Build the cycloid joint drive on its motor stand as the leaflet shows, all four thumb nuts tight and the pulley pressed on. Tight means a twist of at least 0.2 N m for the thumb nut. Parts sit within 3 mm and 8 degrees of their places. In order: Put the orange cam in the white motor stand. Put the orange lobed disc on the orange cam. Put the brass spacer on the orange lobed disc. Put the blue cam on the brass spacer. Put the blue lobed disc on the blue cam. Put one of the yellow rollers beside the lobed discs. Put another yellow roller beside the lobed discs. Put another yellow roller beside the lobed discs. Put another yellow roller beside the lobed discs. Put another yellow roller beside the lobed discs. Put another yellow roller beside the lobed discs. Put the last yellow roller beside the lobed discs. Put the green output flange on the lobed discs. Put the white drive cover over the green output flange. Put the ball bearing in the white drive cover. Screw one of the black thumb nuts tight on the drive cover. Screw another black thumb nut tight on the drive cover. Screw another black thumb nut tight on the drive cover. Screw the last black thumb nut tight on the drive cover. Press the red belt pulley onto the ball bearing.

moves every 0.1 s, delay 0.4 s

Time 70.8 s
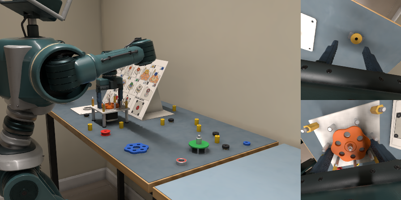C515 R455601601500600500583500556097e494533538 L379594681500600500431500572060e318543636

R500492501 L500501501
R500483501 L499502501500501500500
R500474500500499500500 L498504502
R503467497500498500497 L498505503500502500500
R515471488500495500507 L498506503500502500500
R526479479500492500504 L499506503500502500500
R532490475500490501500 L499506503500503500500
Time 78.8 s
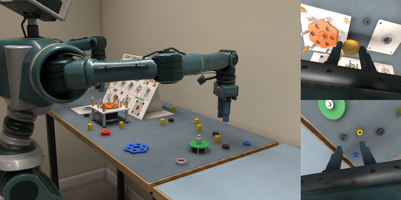C515 R567593531500600500484500599041e514538478 L445586614500600500444500583041e385543658

L506512491
L502507497
hold
hold
L500500500
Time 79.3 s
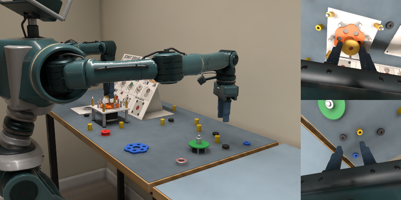C515 R567593531500600500484500599041e514538478 L454591602500600500444500583041e400544654

hold
L499502501
L498503501
L499504501
L500504500
L500504500
L499504500
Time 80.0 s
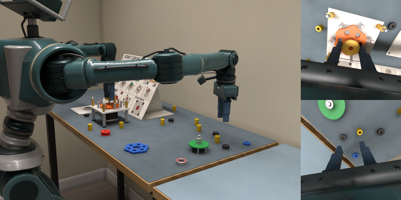C515 R567593531500600500484500599041e514538478 L454592602500600500444500583041e400544654

L499504500
L500504500
L500504500
L500503500
L500503500
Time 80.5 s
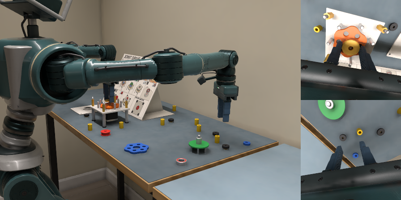C515 R567593531500600500484500599041e514538478 L454595602500600500444500583041e399546655

L500504500
L499505500
L499504500
L499503500
L500503500
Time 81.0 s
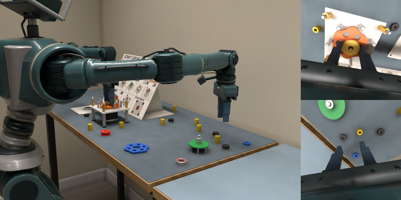C515 R567593531500600500484500599041e514538478 L454597603500600500444500583041e399547654

L500503500
L500503500
L500504500
L500505500
L500500500
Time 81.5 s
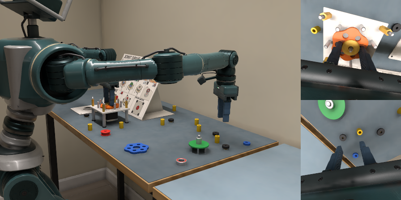C515 R567593531500600500484500599041e514538478 L454598603500600500444500583041e399548654

hold
hold
hold
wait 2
L500500500500500500514
L500500500500500500508
